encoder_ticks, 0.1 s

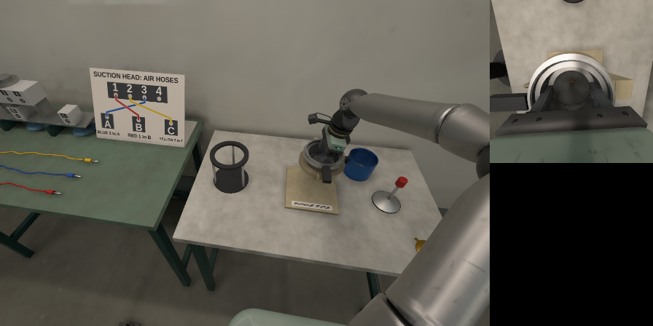R joints 44 52 63 91 -40 64 -67, 600 -6 937, 0 17 -98, 100 4 1, 69. Torso joints 495. Base. Camera 12 162 1507, 68 11 -73, 16 -99 0
2547,2640,2768,3084,1598,2775,1289,69,495,0,0,2048

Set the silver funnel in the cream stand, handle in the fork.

2543,2650,2755,3092,1589,2757,1292,79,495,0,0,2048
